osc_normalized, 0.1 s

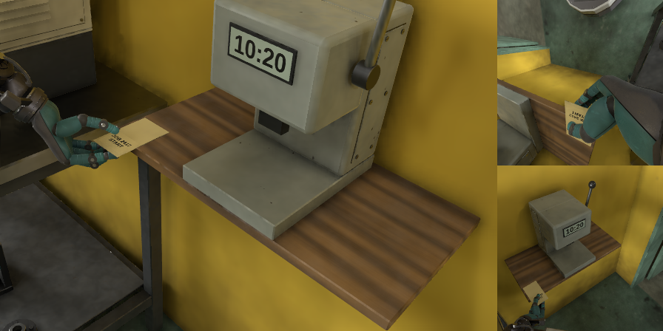R 619 304 3, 79 -61 -7, -18 -12 -98, 30, tips 15 20 122, 21 64 123, 4 65 123, -12 64 120, -28 71 108. Camera 183 -366 539, 63 51 -59, 67 -73 9

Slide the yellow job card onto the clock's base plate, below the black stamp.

[0.000, 0.000, 0.000, 0.000, 0.000, 0.000, 0.57, 0.000, 0.010, 0.001, 0.000, -0.014, -0.007, 0.000, -0.013, 0.001, 0.000, -0.011, 0.000, 0.000, 0.000, 0.000]
